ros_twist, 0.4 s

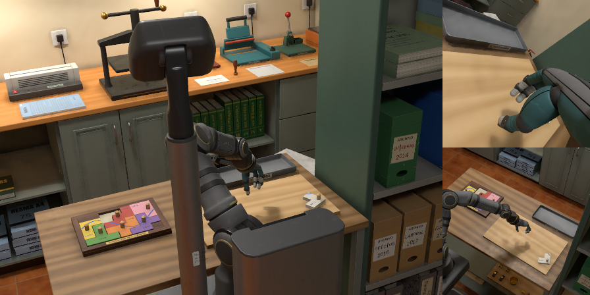R 500 -237 943, 0 1 -100, 52 -86 -1, 36, tips 12 15 105, 18 64 106, 3 63 105. Base. Camera -919 430 1851, 84 -33 -44, -39 -92 -5

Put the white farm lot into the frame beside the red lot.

twist: {linear: {x: -0.030, y: -0.099, z: -0.001}, angular: {x: 0.00, y: -0.01, z: -0.63}}
gripper: {position: 0.037}
thumb: {thumb_x: 0.000, thumb_y: 0.000, thumb_z: 0.000}
index: {index_x: 0.000, index_y: 0.000, index_z: 0.000}
middle: {middle_x: 0.000, middle_y: 0.000, middle_z: 0.000}
cmd_vel: {linear: {x: 0.000, y: 0.000}, angular: {z: 0.000}}
